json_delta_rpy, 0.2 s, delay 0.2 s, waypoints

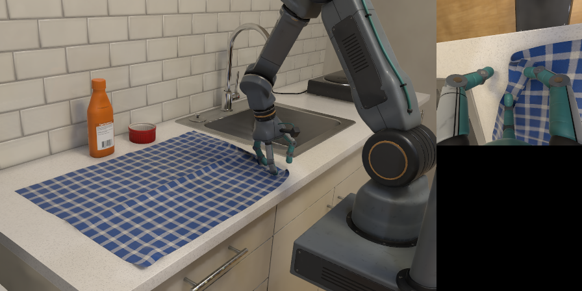R 411 -120 932, -17 -25 -95, 55 77 -31, 60, tips 0 -39 147, 33 18 146, -34 18 146. Camera -139 882 1412, 56 -74 -36, -78 -62 5

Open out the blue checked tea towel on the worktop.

{"arm": {"position": {"x": 1.3, "y": 0.6, "z": -4.3}, "rotation": {"roll": 0.0, "pitch": 0.1, "yaw": 0.2}, "grip": 0.33, "thumb": {"thumb_x": 0.0, "thumb_y": 7.0, "thumb_z": -2.0}, "index": {"index_x": -8.5, "index_y": -4.2, "index_z": -1.6}, "middle": {"middle_x": 9.3, "middle_y": -3.9, "middle_z": -1.4}}}
